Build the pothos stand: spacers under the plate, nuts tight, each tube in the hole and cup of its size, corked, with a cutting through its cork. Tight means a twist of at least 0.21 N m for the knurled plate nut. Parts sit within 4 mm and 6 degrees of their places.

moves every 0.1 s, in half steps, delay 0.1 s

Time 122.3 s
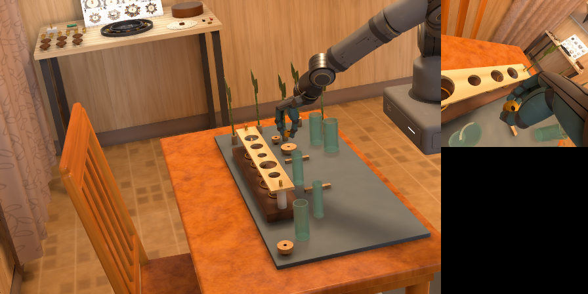C526 R525678626493600495437500578018t513523604i518552605m503556605e608588586

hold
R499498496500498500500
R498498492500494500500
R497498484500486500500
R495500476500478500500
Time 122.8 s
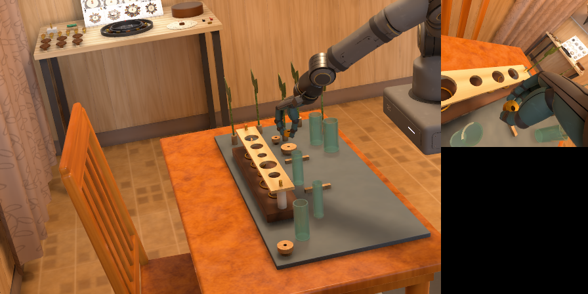C526 R525677625493600495436499577018t513523604i518552605m503556605e609588586

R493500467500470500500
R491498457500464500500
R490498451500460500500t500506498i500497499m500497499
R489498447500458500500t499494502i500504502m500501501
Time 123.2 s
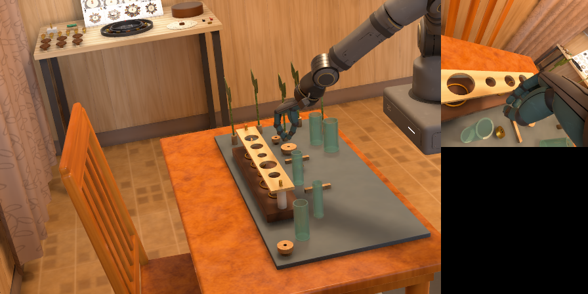C526 R524677618494600494423499564004t514532602i518547603m504551604e609585589

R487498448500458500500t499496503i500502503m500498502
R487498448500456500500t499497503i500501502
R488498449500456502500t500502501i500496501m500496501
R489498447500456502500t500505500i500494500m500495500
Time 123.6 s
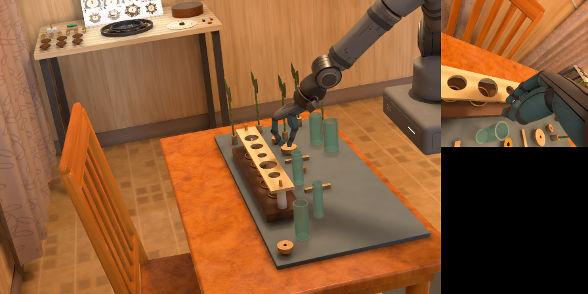C526 R522677609496600493409499542007t513529605i518549606m504549605e607580595

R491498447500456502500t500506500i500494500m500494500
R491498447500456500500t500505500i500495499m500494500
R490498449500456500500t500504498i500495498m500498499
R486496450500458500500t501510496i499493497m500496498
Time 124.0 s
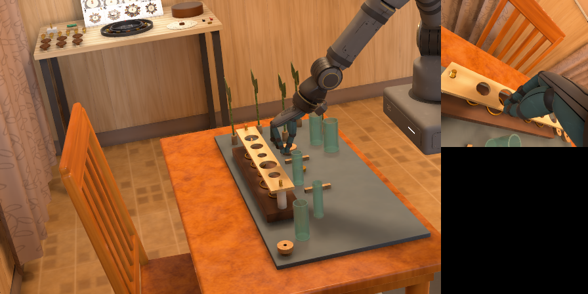C526 R521677600497600493401498517000t513534605i518543606m504543606e604576602

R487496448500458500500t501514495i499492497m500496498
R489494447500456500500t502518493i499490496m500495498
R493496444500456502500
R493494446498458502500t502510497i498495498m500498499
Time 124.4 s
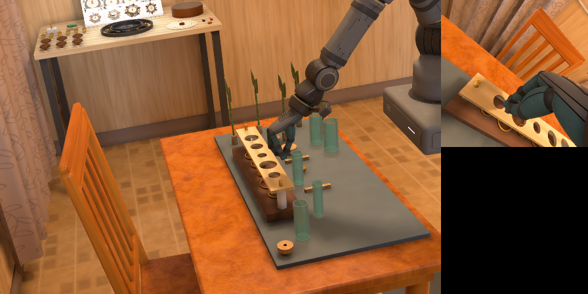C526 R519677590499600494400498491000t511537604i519539605m503541605e598574610

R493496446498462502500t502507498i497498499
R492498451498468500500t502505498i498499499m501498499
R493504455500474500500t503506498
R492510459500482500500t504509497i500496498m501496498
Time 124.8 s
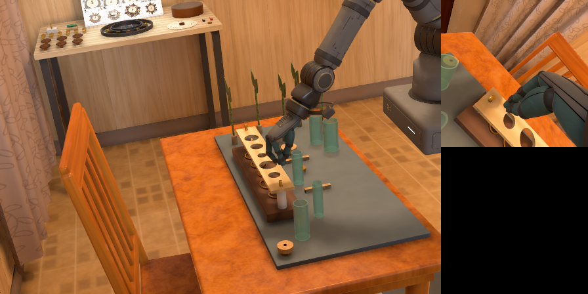C526 R518676581499600493405497469000t510537604i517539604m503542605e593574616

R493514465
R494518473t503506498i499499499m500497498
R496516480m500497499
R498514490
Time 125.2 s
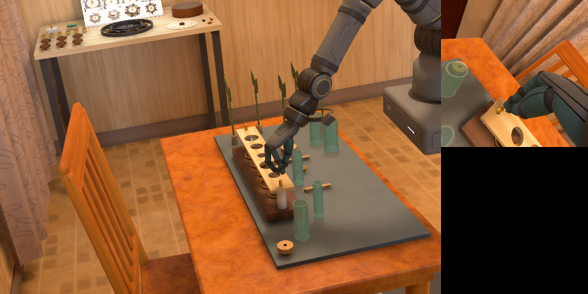C526 R516679575499600494407497463000t510537604i517538604m503542605e590577615

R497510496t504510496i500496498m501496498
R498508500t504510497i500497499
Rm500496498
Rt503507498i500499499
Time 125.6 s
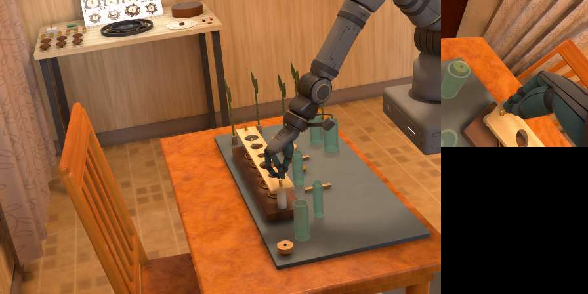C526 R516681574499600493407497463000t510538604i518538604m504543606e588578613

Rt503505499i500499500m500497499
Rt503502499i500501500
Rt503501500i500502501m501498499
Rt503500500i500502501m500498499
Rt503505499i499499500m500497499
